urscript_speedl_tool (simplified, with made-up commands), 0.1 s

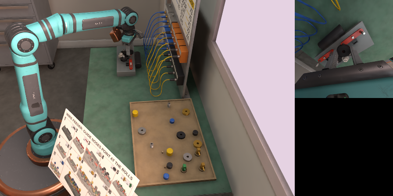R -89 901 1290, 0 100 0, -34 0 -94, 39. Base. Camera 1018, 1 71 70, 100 -2 0

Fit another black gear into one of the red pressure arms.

speedl(in_tool([0.000, 0.000, 0.000, 0.00, 0.00, 0.00]), a=5)
rq_move(253)
set_base([0.000, 0.000, 0.00])
